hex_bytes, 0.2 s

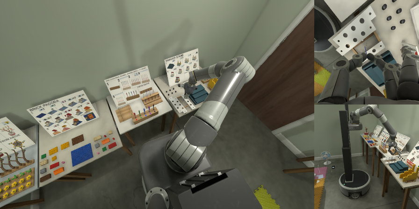R 269 926 681, -5 99 9, 18 -8 98, 0, tips 0 -11 176, 30 104 173, 0 10 178, -30 100 174. Base. Head -20 58. Camera 1835, 0 85 53, 100 0 0

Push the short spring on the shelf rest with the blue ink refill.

7BD7FE830800800800FFF800800800800800800800800800800800800800800800800800
